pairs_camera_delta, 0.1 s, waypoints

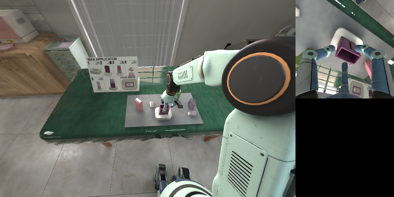R 128 54 677, -2 60 80, -100 3 -5, 58, tips 0 -37 147, 33 19 147, -32 19 147. Base. Camera 1464, 0 -61 -79

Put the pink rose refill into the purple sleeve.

position x=-3 y=-20 z=-27 grip=+1 thumb thumb_x=+0 thumb_y=+0 thumb_z=+0 index index_x=+0 index_y=+0 index_z=+0 middle middle_x=+0 middle_y=+0 middle_z=+0 | base forward=+0 left=-1 turn_left=+0.0
